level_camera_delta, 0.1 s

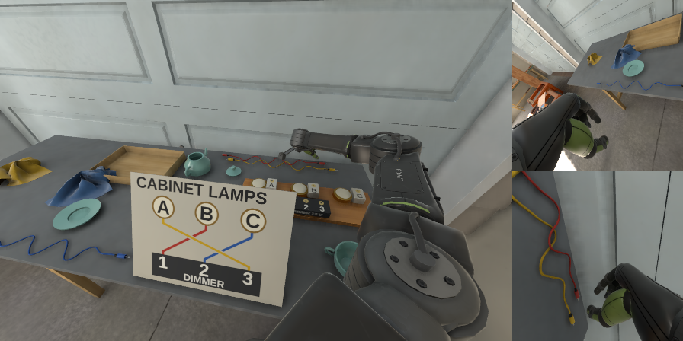R 274 468 697, 69 72 8, -8 -4 100, 11, tips 15 28 125, 15 66 125, 6 43 74, -10 40 66, -22 39 60. L -593 237 -12, 0 100 0, 64 0 -76, 14, tips 15 -26 124, 15 -67 125, 6 -43 74, -10 -40 66, -21 -39 60. Base. Head -40 39. Camera 559, 0 63 78, 100 0 0

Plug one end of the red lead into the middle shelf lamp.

R536518529504504495499t501501500i500500500m500500499r500500499l500500500 L500500500500500500501t500500500i499500500m500500499r500500499l500500499 B500500500
